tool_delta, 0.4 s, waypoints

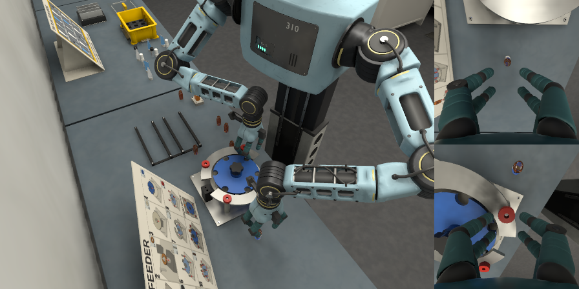R 97 808 673, 0 100 0, 65 0 76, 41, tips 18 -28 131, 19 28 131, -19 28 131, -19 -28 131. L 114 789 382, 0 100 0, 89 0 46, 40, tips 19 28 131, 19 -29 131, -19 -28 131, -19 28 131. Base. Camera 1753, -1 76 65, 100 2 0

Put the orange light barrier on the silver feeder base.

R501500488t500500500i500500500m500500500r500500500 L500500500500500500499t500500500m500500500r500500500
